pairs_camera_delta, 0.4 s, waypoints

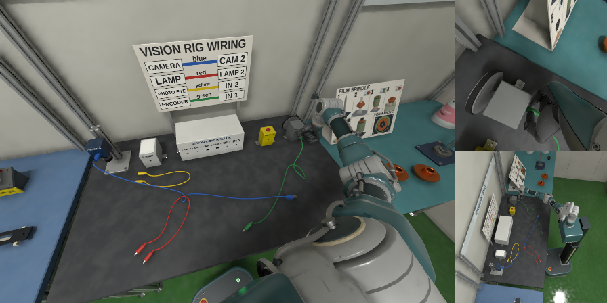R 358 -68 829, -59 46 67, 80 24 54, 0, tips 18 35 106, 19 56 108, 6 45 63, -10 43 56, -22 42 51. Base. Camera 631, 0 -64 -77

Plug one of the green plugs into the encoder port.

position x=-1 y=-4 z=+4 rotation rx=-0.1 ry=+0.1 rz=+0.0 grip=+1 thumb thumb_x=+4 thumb_y=+16 thumb_z=-8 index index_x=+3 index_y=-15 index_z=-10 middle middle_x=+0 middle_y=+0 middle_z=+0 ring ring_x=+0 ring_y=+0 ring_z=+0 little little_x=+0 little_y=+0 little_z=+0 | base forward=+0 left=+0 turn_left=+0.0
